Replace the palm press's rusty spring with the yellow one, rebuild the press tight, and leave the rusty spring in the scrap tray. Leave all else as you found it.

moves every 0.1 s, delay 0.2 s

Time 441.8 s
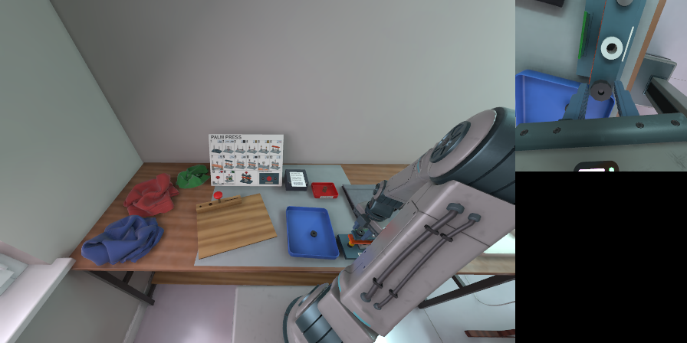C541 R602657335500600500530500405036e571530289 E500542

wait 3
R500500500500512500500
R500500500500525500500
R500500500500538500500
R500500499500546500500
R500500499500551500500
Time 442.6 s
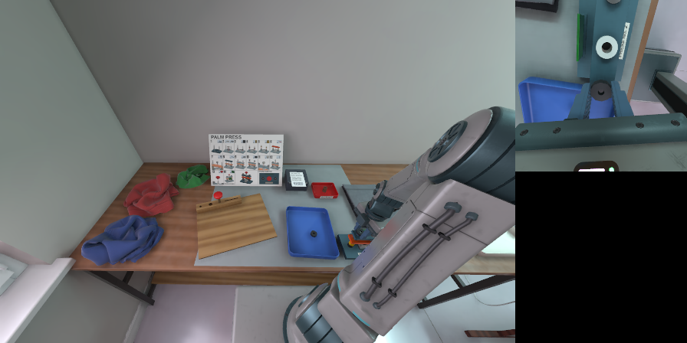C541 R602657335499600500515500401027e571530290 E500542

R500500499500552500500
R500500499500552500500
R500500499500552500500
R500500499500552499500
R500500499500552499500
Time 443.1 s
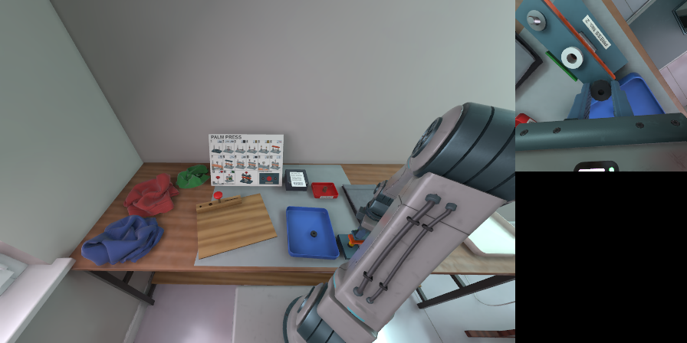C541 R602657335499600500434500425027e567530293 E500542

R500500499500552500500
R500500498500552500500
R500500498500552500500
R500500498500551500500
R499500498499544500500
